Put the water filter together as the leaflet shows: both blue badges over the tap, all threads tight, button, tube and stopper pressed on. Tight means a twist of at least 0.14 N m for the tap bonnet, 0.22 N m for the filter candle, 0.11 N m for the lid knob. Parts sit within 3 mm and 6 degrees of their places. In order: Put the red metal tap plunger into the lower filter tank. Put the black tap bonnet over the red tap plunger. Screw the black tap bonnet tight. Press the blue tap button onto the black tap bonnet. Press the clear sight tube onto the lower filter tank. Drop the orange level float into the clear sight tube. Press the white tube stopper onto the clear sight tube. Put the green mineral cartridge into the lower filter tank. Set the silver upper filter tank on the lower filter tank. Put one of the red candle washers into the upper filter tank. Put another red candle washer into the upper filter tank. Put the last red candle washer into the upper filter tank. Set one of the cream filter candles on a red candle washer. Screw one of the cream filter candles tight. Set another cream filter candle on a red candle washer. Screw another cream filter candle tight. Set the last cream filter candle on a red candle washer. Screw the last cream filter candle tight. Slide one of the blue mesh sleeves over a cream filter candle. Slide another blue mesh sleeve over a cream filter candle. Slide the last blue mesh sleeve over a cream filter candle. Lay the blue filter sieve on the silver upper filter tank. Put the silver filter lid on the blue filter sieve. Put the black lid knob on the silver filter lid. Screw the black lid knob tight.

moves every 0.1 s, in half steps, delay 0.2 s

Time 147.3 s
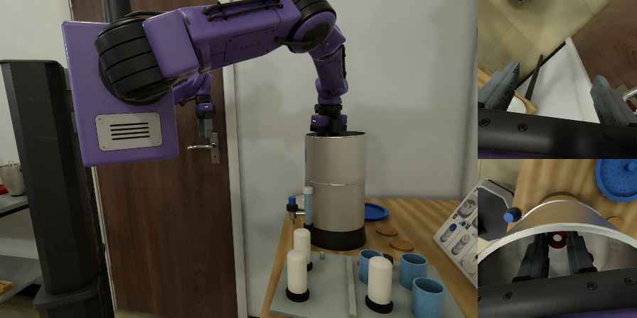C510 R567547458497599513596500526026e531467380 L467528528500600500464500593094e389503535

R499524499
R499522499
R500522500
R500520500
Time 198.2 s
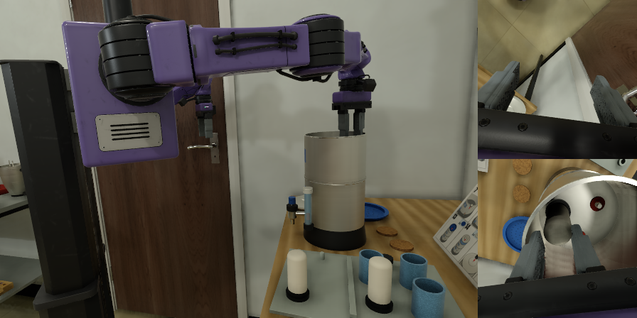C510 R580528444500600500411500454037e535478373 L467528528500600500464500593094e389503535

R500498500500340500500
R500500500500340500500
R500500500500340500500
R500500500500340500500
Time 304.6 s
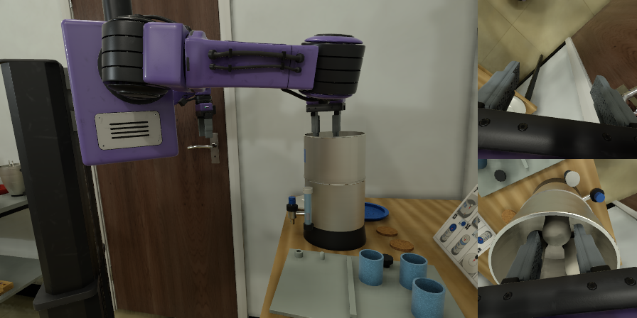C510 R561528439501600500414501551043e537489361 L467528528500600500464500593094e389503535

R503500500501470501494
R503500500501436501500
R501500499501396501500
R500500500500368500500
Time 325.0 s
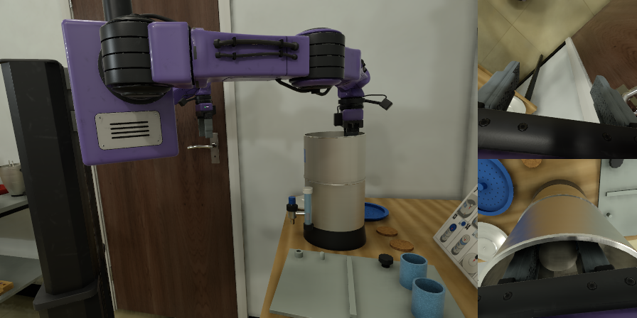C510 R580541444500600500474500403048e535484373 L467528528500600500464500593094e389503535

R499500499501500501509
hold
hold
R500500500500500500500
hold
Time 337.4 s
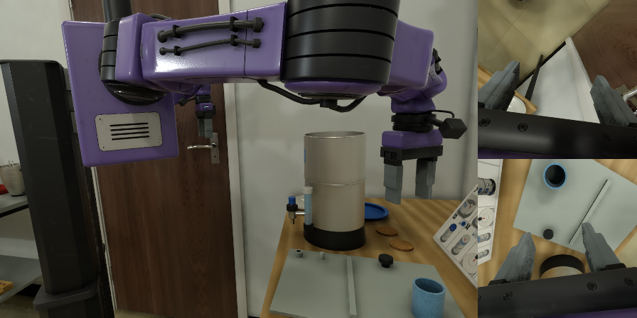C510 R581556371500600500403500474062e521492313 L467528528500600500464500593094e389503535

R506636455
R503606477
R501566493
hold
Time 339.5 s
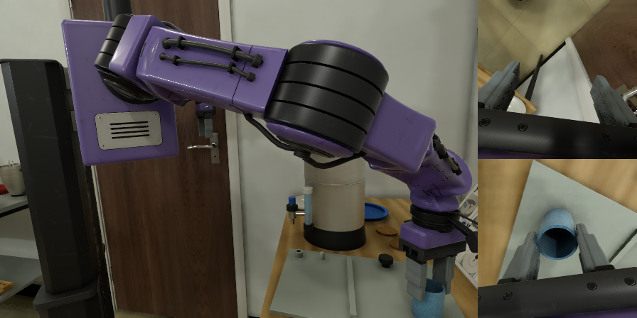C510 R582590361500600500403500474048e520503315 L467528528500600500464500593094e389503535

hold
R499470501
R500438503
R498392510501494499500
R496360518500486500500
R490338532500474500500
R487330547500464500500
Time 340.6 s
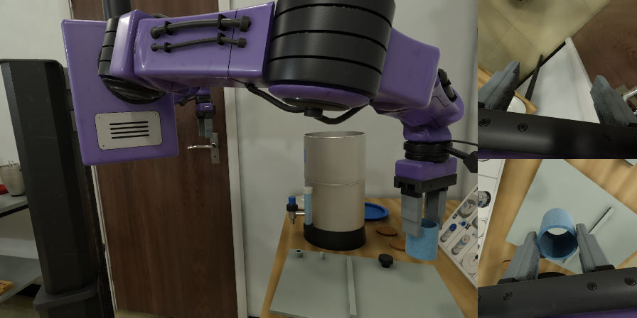C510 R580556368501600500410501456048e520490311 L467528528500600500464500593094e389503535

R469356614499414501500
R468366624500406500500
R465376633500400500500
R462386638500394500500
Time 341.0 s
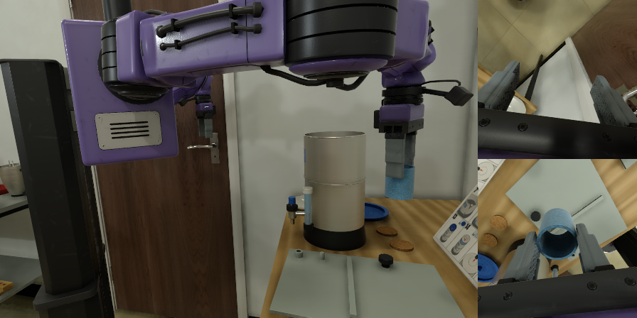C510 R576533384501600500435500424048e526482319 L467528528500600500464500593094e389503535

R459396647499388501500
R456408652499384501500
R456424658500380500500
R456442658500380500500e521456630
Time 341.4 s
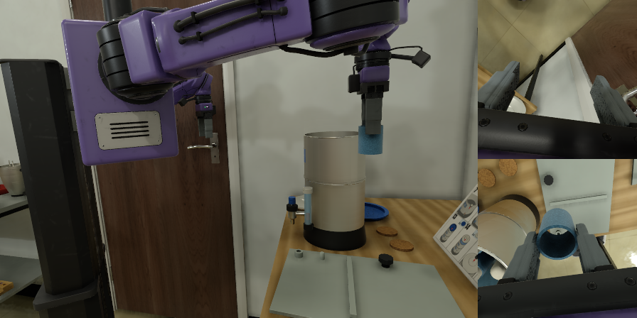C510 R571516404500600500485500401048e532473334 L467528528500600500464500593094e389503535

R459470652503382500500
R462498638501392501500
R472526606503418500500
R482540568501448499500
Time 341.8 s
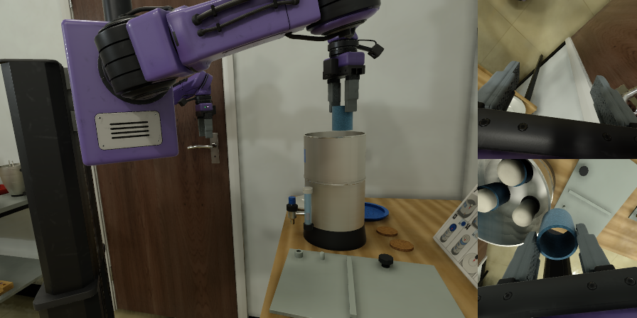C510 R564507428500600500545500411048e535467353 L467528528500600500464500593094e389503535

R491536534501474499500
R497524511
hold
hold
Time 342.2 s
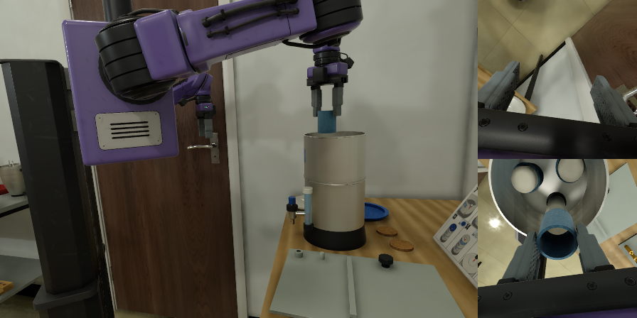C510 R561512439500600500570500428048e535468360 L467528528500600500464500593094e389503535

hold
hold
R501512499
R501526499
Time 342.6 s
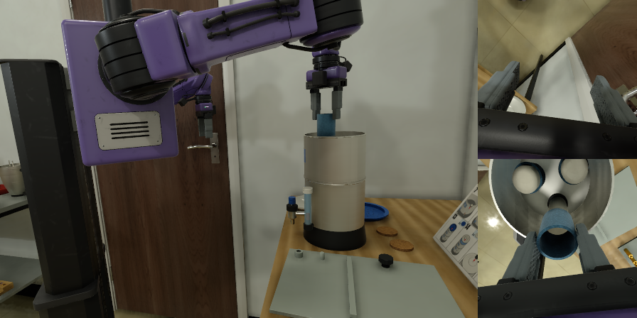C510 R561513439500600500570500429048e535469360 L467528528500600500464500593094e389503535

R501534499
R501534499
R500530500
R500526500
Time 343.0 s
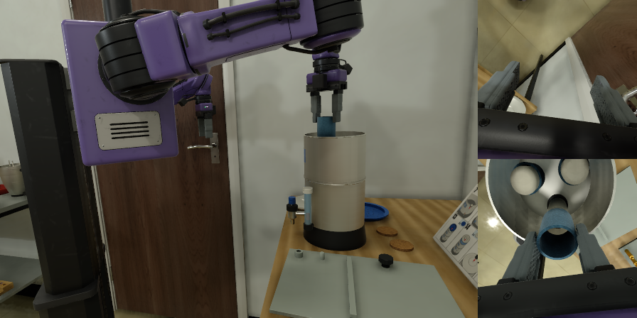C510 R561516439500600500570500429048e536471360 L467528528500600500464500593094e389503535

R500524500
R500526500
R499538499
R499552499
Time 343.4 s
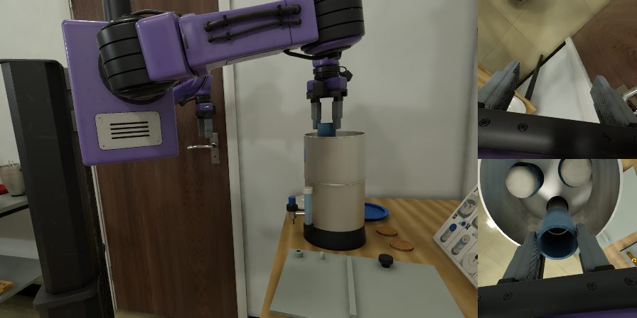C510 R561521439500600500570500429048e536473359 L467528528500600500464500593094e389503535

R500564500
R500570500
R500572500
R500570500
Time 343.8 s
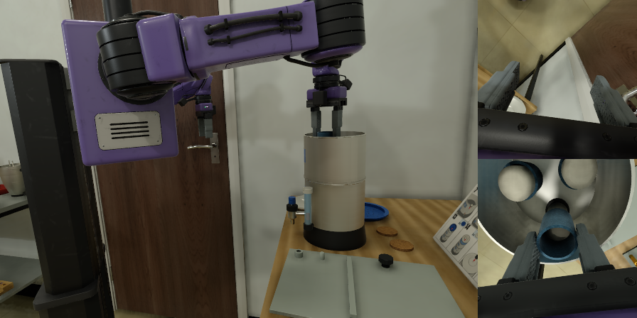C510 R561528439500600500570500429048e537477359 L467528528500600500464500593094e389503535

R500558500
R500542500
R499524499
hold
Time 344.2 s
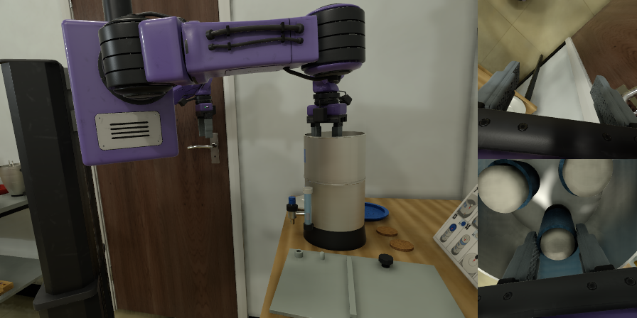C510 R561538439500600500570500429048e537482359 L467528528500600500464500593094e389503535

hold
R500502500
hold
hold
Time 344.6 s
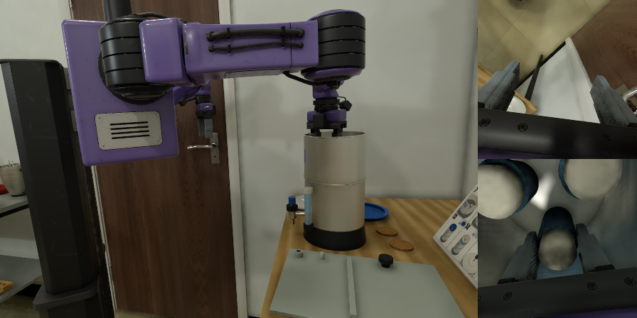C510 R561541439500600500570500429048e537483359 L467528528500600500464500593094e389503535

R501500501
R503498500
R504498501
R504498501
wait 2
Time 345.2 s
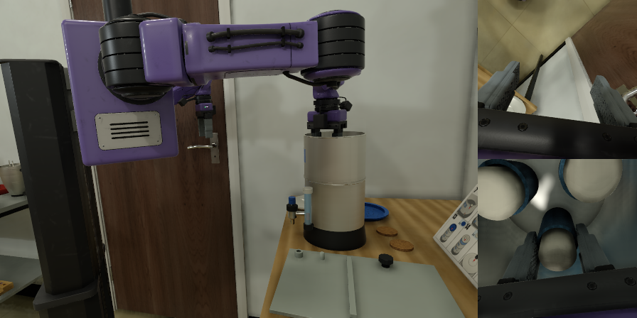C510 R561541439500600500570500429048e537483359 L467528528500600500464500593094e389503535

hold
R500500500
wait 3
R500500500500500500509
hold
hold
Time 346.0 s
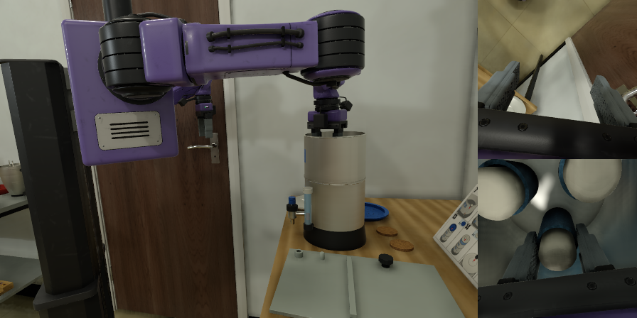C510 R561540440500600500570500429057e537483359 L467528528500600500464500593094e389503535

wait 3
R500470500
R500438500
R500396497
R502374487
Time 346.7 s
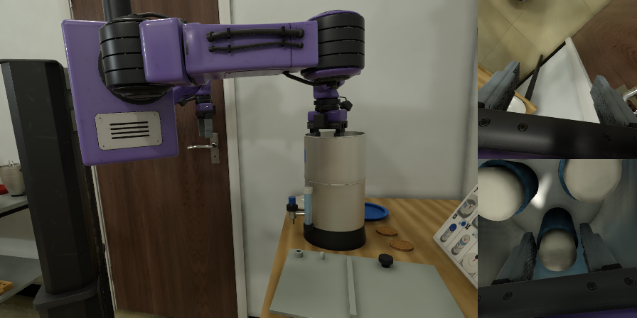C510 R561539440500600500570500429057e537481359 L467528528500600500464500593094e389503535

R513368453500504500500
R526380415500508500500e491444436
R538410373501512501500
R544446353500514503477
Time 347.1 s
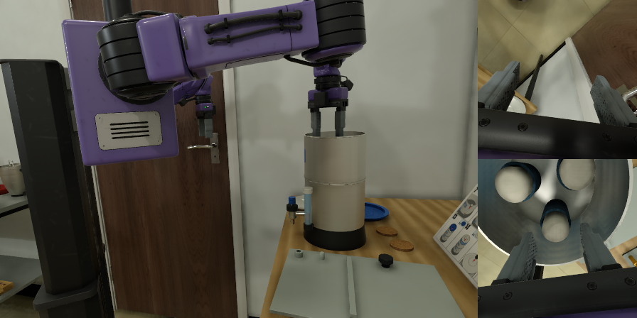C510 R562521437500600500569500428057e536471355 L467528528500600500464500593094e389503535

R539498363499514501500
R531544394499512501500
R518592435
R509620469
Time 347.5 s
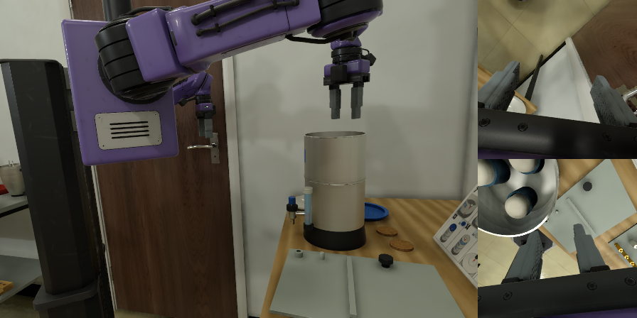C510 R569513417500600501564501423034e533470339 L467528527500600500464500593094e389503535

R504616487
R501596496
R500560497
R499532499
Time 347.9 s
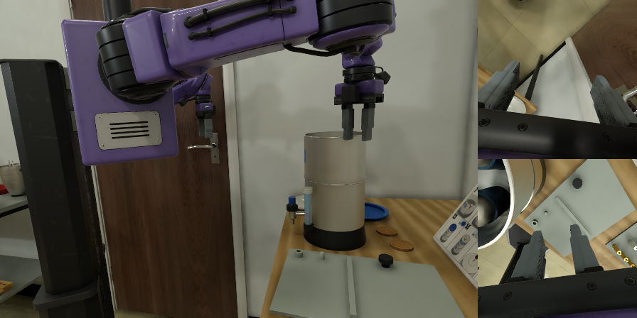C510 R570529411500600500563500422034e533477335 L467528528500600500464500593094e389503535

hold
hold
hold
hold
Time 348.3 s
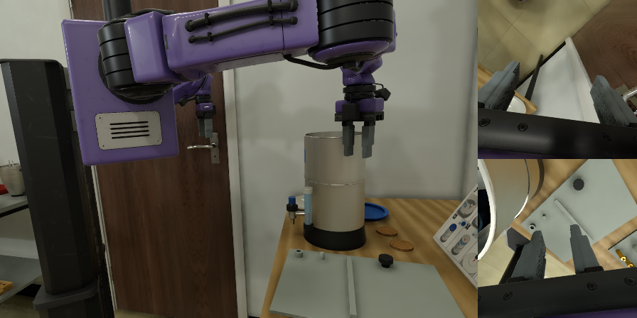C510 R570535411500600500562500422034e533479335 L467528528500600500464500593094e389503535

B504500498
B514500492
B529500483
B544499472
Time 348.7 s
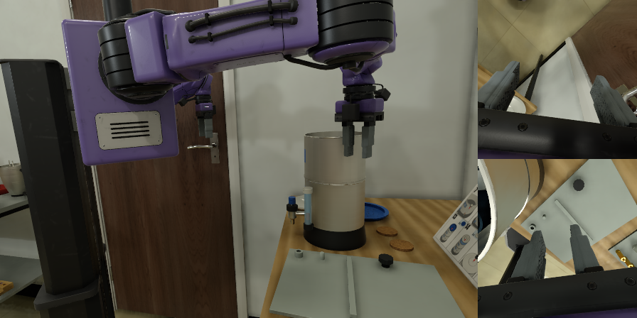C510 R571534411500600500562500422034e535479336 L468528528500600500464500593094e390503535

R513502502 L514498503 B556498463
B563497460
B565497461
B561497464
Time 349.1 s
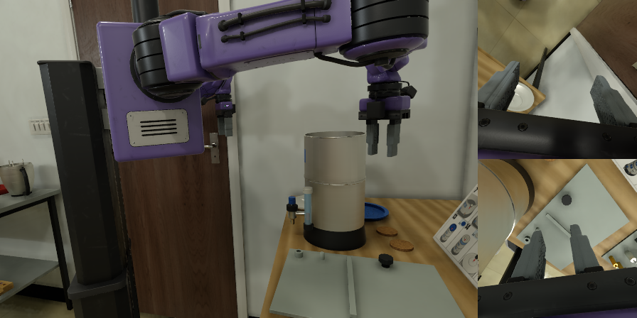C510 R591535407500600500556500417034e548479334 L497528532500600500471500596094e419503545

B553497469
B542498475
B527498485
R494502500 L492504500 B512499496
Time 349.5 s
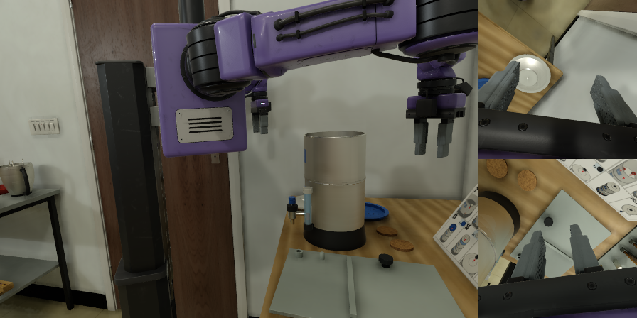C510 R611535399499600500549500413034e561479331 L528528532499600500480500598094e452502552

B502499508
B499499521
R493492504 L493496501 B499499534
B500499545
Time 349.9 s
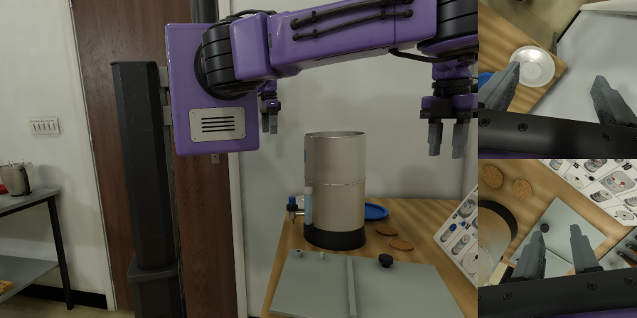C510 R613535401500600501549500413034e565479332 L529528533500600500479500598094e453503552

R506498506 L504498501 B500499555
L501498501 B500499564
L496498501 B500499572
L493498501 B500499578
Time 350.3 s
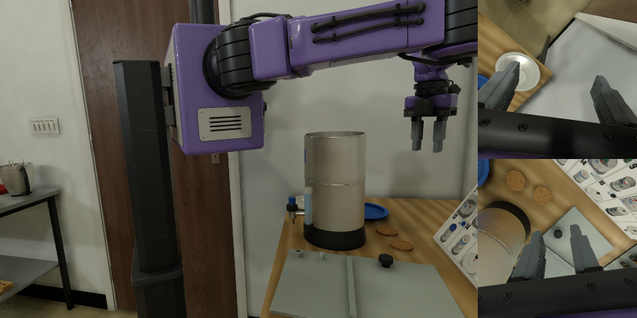C510 R615535422500600500561501421034e577479347 L514528540500600500466500594094e435503549

R497498503500498500500 B500499583
B500499586
B500499587
B500499585
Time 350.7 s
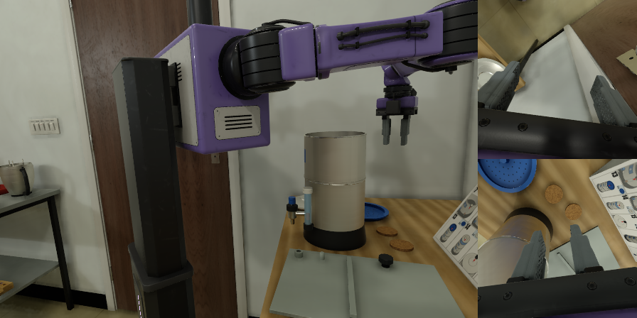C510 R611534454500600500578500437034e591479373 L485528547500600500446500584094e407503537

B500499582
B500499578
B500499571
R501500499 B501499563
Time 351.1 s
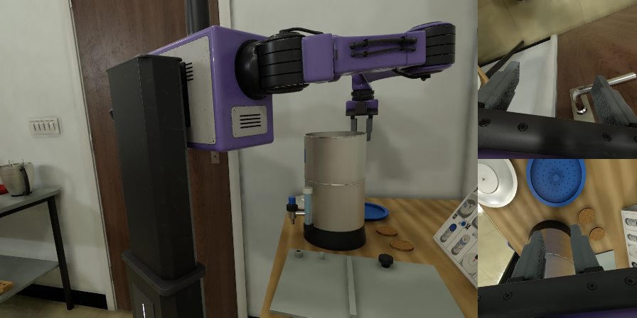C510 R600534485499600500590500456034e598479401 L456528547500600500428500569094e383503520

R503500497 B501499553
B501499543
L503500500 B500499531
R501500496 B500499518
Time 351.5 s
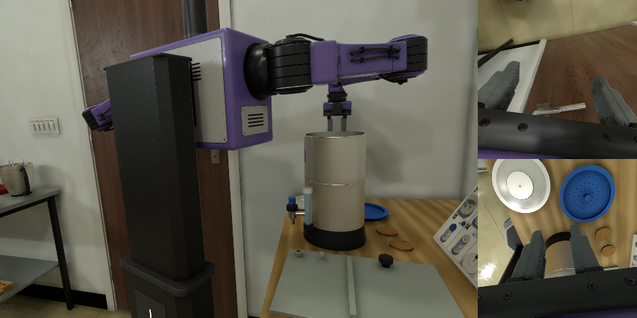C510 R588534505500600500596500471034e600479421 L437528544500600500418500557094e368503505

hold
R504506496500502500500 L504504499
hold
hold
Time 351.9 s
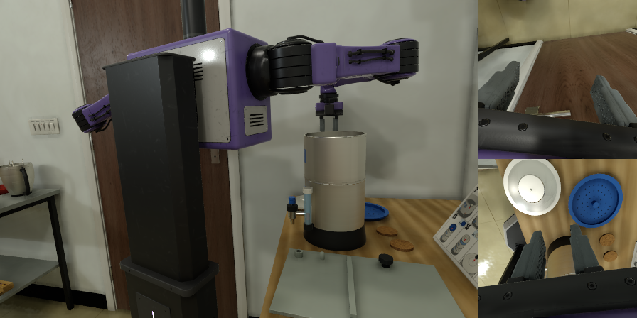C510 R586534508500600500597500474034e600479425 L433528542500600500416500555094e366503502

hold
hold
R511512489500502500500 B500500500
R528532478
